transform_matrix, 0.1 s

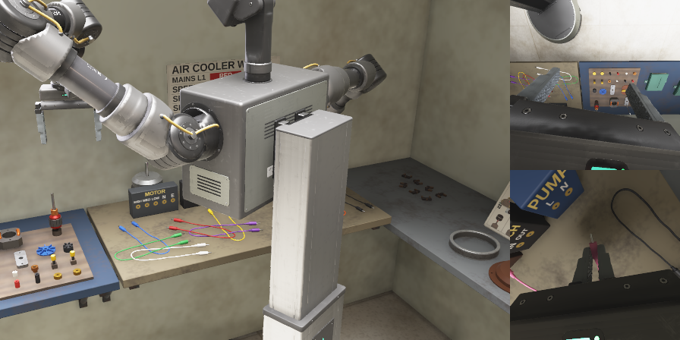R 291 -697 83, 18 -25 -95, -82 -58 0, 11. L 359 302 506, 0 0 -100, 64 77 0, 110. Base. Camera -736 1063 969, 55 -74 -39, -80 -60 2
right matrix: 0.549 -0.817 0.176 0.291 -0.777 -0.577 -0.252 -0.697 0.307 0.002 -0.952 0.083; gripper: 0.011
left matrix: -0.766 0.643 0.001 0.359 0.643 0.766 0.001 0.302 0.000 0.001 -1.000 0.506; gripper: 0.110
base: 0.000 0.000 0.000

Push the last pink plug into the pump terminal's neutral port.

right matrix: 0.751 -0.584 0.308 0.298 -0.543 -0.811 -0.216 -0.723 0.376 -0.005 -0.927 0.075; gripper: 0.007
left matrix: -0.766 0.643 0.001 0.358 0.643 0.766 0.001 0.302 0.000 0.002 -1.000 0.506
